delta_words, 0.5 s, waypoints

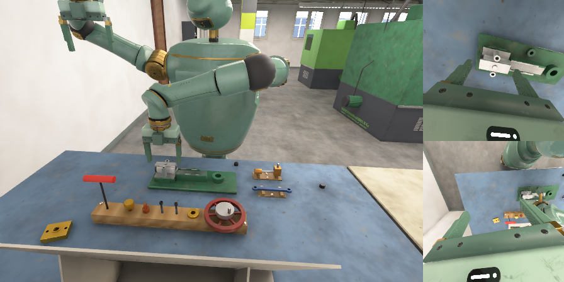R -377 47 713, 0 100 0, 99 0 10, 110. L -154 383 593, 0 100 0, 100 0 -8, 90. Base. Camera 473, 1 46 89, 100 -2 0

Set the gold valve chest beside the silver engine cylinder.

R right 0 L right 1 up 96 near 1 tipaway 0
